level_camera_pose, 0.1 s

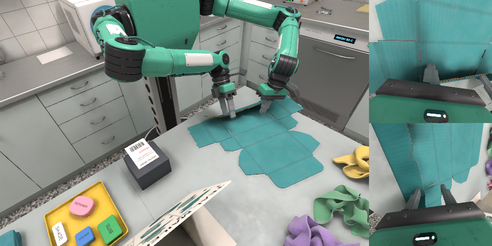R 124 563 637, 18 87 -46, 32 -49 -81, 55. L 279 611 689, -26 96 -8, -93 -27 -24, 0. Camera 625, -7 68 73, 100 10 0
R531641409518587454532451419055 L570653422474596492407473476000

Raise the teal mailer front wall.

R530638412518587454532451419055 L570657423475597493407474475000
